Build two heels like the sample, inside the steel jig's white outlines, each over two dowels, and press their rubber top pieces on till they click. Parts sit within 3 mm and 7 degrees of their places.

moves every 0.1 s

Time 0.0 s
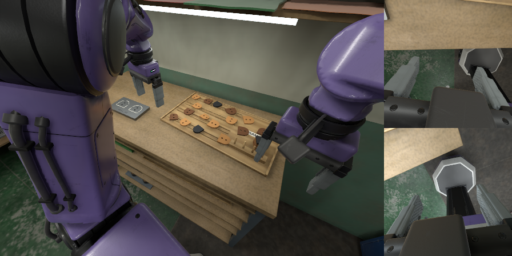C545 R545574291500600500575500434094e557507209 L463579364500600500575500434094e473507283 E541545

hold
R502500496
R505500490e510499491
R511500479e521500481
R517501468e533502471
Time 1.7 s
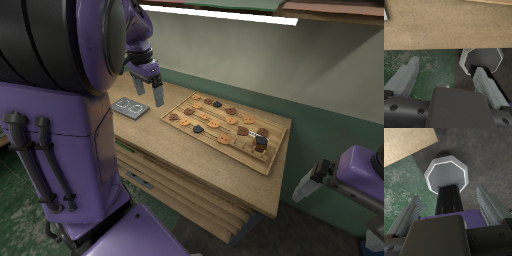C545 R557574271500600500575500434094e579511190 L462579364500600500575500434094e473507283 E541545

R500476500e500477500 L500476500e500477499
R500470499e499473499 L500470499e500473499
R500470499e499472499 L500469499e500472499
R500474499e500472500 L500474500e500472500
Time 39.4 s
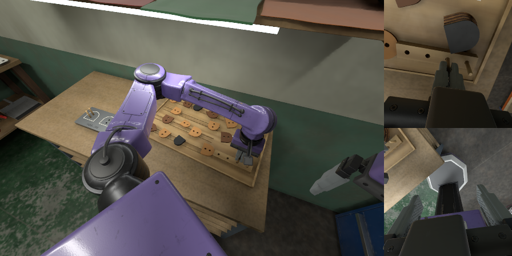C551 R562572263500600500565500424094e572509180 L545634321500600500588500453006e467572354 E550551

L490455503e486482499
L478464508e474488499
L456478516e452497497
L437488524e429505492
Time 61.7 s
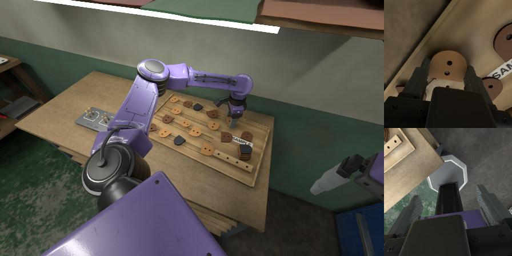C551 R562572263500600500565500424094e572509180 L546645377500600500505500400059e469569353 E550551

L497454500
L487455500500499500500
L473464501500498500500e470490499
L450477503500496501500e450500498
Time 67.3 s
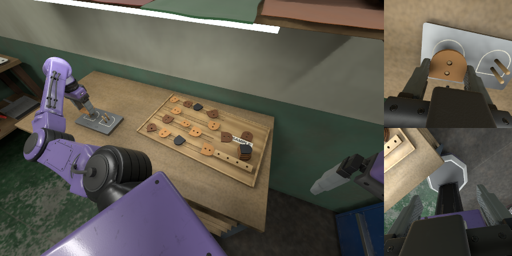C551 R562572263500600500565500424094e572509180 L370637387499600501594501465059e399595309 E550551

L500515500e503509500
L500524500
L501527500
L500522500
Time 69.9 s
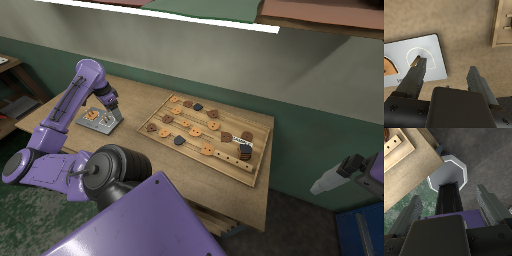C551 R562572263500600500565500424094e572509180 L414630372498600502570502429071e395598294 E550551

L589502470499531498500e500498502
L589501470498531498500e501497511
L589501470499532499500e503496519
L588500470499532499500e506495529
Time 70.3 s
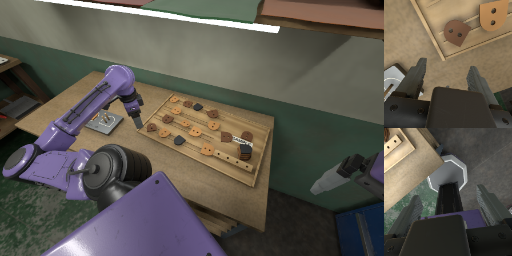C551 R562572263500600500565500424094e572509180 L442631363499600501542502409071e395597296 E550551

L588500469499532499500
L589500469499531499500
L590501468499530499500
L591501468499529499500
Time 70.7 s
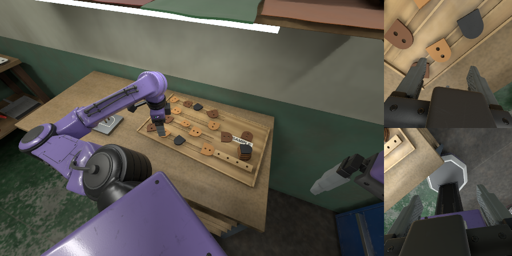C551 R562572263500600500565500424094e572509180 L470631354499600501509501400071e399593310 E550551

L591501468499528499500
L589501468499527499500
L587502468500525499500
L578506471500521499500
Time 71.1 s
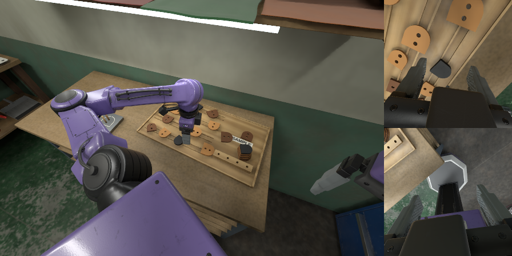C551 R562572263500600500565500424094e572509180 L498631344499600501480500402071e413581334 E550551

L566508475500517499500
L548508483499512498500
L531506489
L517504494
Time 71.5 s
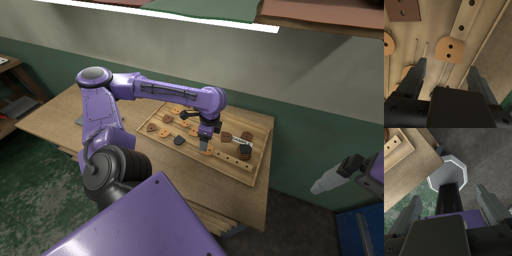C551 R562572263500600500565500424094e572509180 L513634339499600500467500406071e430571346 E550551

L507502497500501499500
hold
L501500500
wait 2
L500505500499500502500
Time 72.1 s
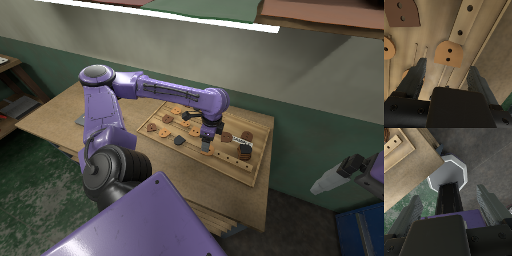C551 R562572263500600500565500424094e572509180 L515634338500600500467500406071e432570347 E550551

L499510500499501504500
L498520499498501509500
L498525499498501512500
L498526499498500511500
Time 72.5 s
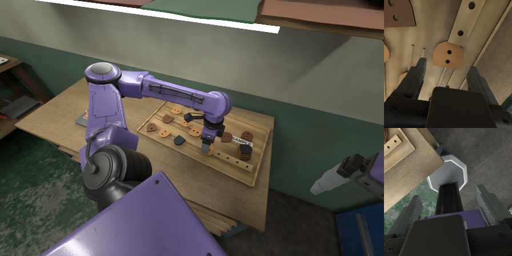C551 R562572263500600500565500424094e572509180 L514639338492600499466496406071e437569349 E550551

L498523499498500509500
L499518499
L499514500
L500509500
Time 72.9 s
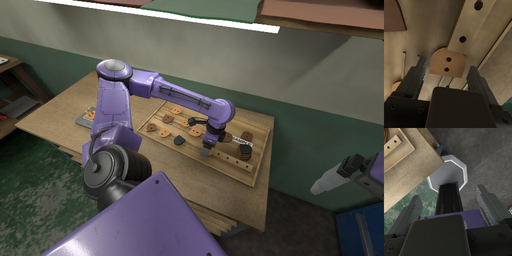C551 R562572263500600500565500424094e572509180 L514646338484599497467492406071e443568351 E550551

hold
hold
L500500500500500500460
L500500500500500500460
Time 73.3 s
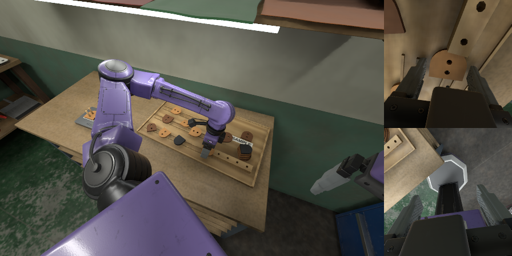C551 R562572263500600500565500424094e572509180 L514647338484599497467492406066e443568351 E550551

L500500500500500500460
L500500500500500500490
L500500500500500500490
L500500500500500500490
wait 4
L499490500
L499480500
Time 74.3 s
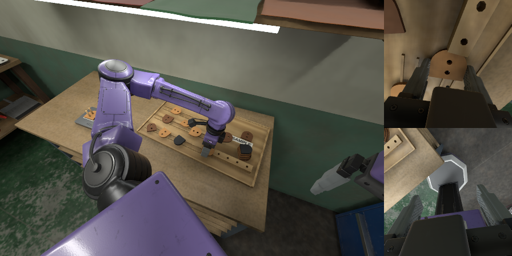C551 R562572263500600500565500424094e572509180 L514647338484599497467491406059e443568351 E550551

L500465500
L498456500
L488458503500498500500
L474466508500497500500
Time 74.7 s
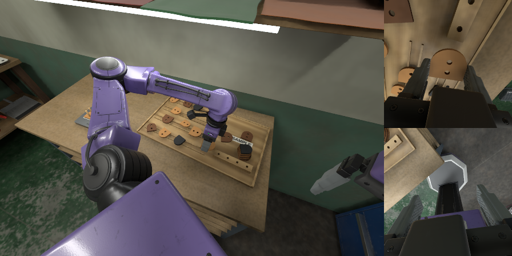C551 R562572263500600500565500424094e572509180 L513634338485599497467492406059e439565349 E550551

L452478516500492500500
L433487522500489500500
L420495526500484499500
L414500526501481499500e432564436
